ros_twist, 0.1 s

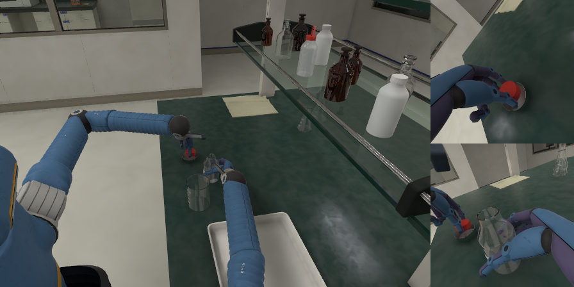R 608 518 53, -58 62 -53, 73 69 0, 72, tips 14 -2 144, 23 82 143, 6 87 143, -11 86 138. L 530 652 57, 0 0 -100, -17 -99 0, 37, tips 24 -39 144, 27 -96 144, 4 -86 142, -9 -23 72. Camera 447 -427 846, 16 81 -56, 98 -20 0

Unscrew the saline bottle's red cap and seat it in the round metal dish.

right_twist: {linear: {x: -0.001, y: 0.000, z: 0.000}, angular: {x: 0.00, y: 0.00, z: 0.00}}
right_gripper: {position: 0.057}
right_thumb: {thumb_x: 0.009, thumb_y: 0.001, thumb_z: 0.008}
right_index: {index_x: 0.000, index_y: 0.000, index_z: 0.000}
right_middle: {middle_x: 0.000, middle_y: 0.000, middle_z: 0.000}
right_ring: {ring_x: 0.000, ring_y: 0.000, ring_z: 0.000}
left_twist: {linear: {x: -0.001, y: 0.000, z: 0.000}, angular: {x: 0.00, y: 0.00, z: 0.00}}
left_gripper: {position: 0.022}
left_thumb: {thumb_x: 0.000, thumb_y: 0.000, thumb_z: 0.000}
left_index: {index_x: 0.000, index_y: 0.000, index_z: 0.000}
left_middle: {middle_x: 0.000, middle_y: 0.000, middle_z: 0.000}
left_ring: {ring_x: 0.000, ring_y: 0.000, ring_z: 0.000}
